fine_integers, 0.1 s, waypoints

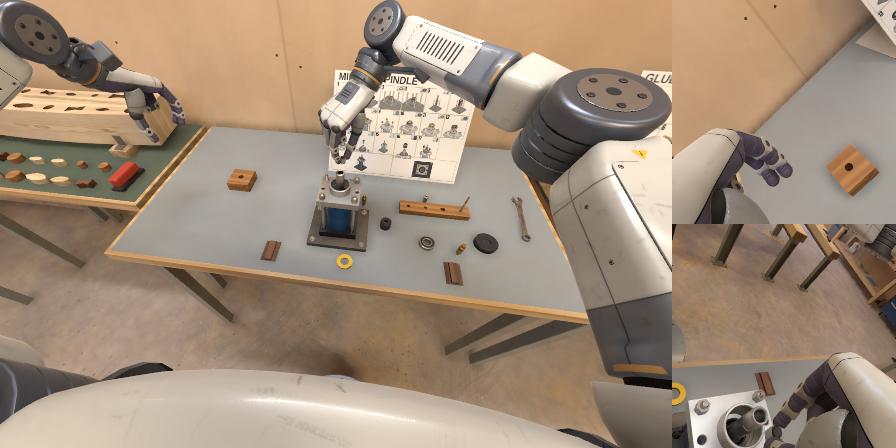R 553 51 231, -4 3 -100, -71 70 4, 1, tips 15 36 124, 16 59 125, 7 45 63, -10 43 56, -22 42 51. L 570 452 258, 0 0 -100, -99 17 0, 61, tips 15 -9 124, 24 -84 125, 7 -85 125, -10 -40 66, -22 -39 60. Camera 124 10 549, 61 8 -79, 13 -99 0
55333,5117,23098,12101,-28715,-594,98,1523,3589,12360,1578,5868,12504,688,4505,6326,-1039,4315,5562,-2197,4214,5086,56997,45228,25824,20225,-24021,-62,6078,1513,-886,12417,2355,-8444,12542,650,-8483,12526,-982,-3983,6593,-2154,-3926,5989

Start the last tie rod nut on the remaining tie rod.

56127,8334,20698,12326,-28649,-531,0,1603,4854,11914,1784,4629,12081,685,4504,6312,-1014,4263,5576,-2140,4145,5101,56988,45266,25781,20318,-23945,-28,6049,1487,-845,12419,2331,-8500,12537,651,-8465,12523,-985,-3975,6592,-2134,-3926,5993
